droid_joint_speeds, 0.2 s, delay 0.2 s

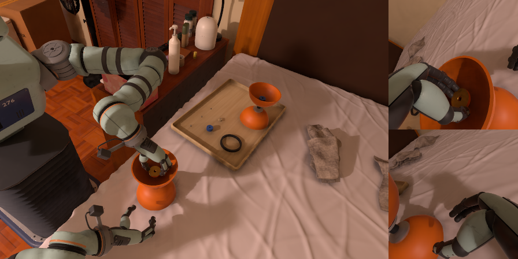R joints 79 42 -52 88 -113 48 -118, 633 41 52, -28 85 -46, 94 13 -33, 48, tips 13 9 105, 17 70 105, 3 70 105. L joints 103 59 -65 112 100 -120 133, 603 140 124, 0 0 -100, -94 -34 0, 27, tips 13 -19 104, 17 -59 105, 3 -58 105. Torso joints 80. Base. Camera 837 -127 687, -29 61 -74, 85 52 9

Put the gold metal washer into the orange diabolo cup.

[0.00, 0.00, 0.00, 0.00, 0.00, 0.00, 0.00, 0.40, 0.000, 0.000, 0.000, 0.000, 0.000, 0.000, 0.000, 0.000, 0.000, 0.00, 0.00, 0.00, 0.00, 0.00, 0.00, 0.00, 0.85, 0.000, 0.000, 0.000, 0.000, 0.000, 0.000, 0.000, 0.000, 0.000, 0.000, 0.000, 0.000, 0.00]
